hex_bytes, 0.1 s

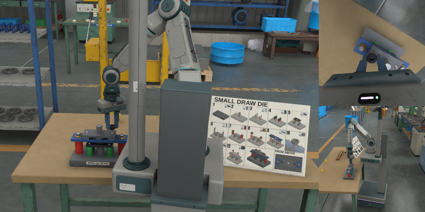R -178 643 1378, 0 100 0, -84 0 -55, 28. Base. Camera 809, 1 37 93, 100 -3 0

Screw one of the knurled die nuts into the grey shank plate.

8027FA817800800800D58800800800
